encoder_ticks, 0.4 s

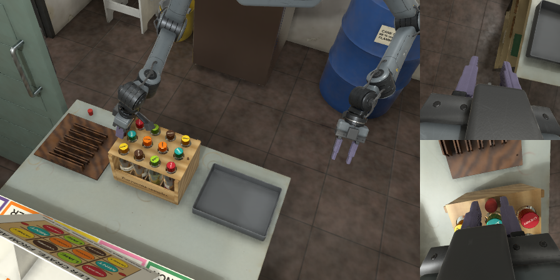R joints -17 14 17 106 20 -96 81, 290 -498 1045, -11 -25 -96, -91 41 0, 34. L joints -11 50 -26 116 -22 -41 54, 410 246 1066, 55 -20 -81, -35 -94 0, 39. Torso joints 728. Base. Camera 1140 -288 2134, -60 7 -80, 3 100 6
1850,2203,2246,3256,2271,956,2968,34,1921,2613,1751,3363,1800,1581,2663,39,728,0,0,2048

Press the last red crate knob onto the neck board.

1839,2211,2259,3298,2272,918,2961,35,1921,2614,1751,3363,1801,1581,2663,39,728,0,0,2048
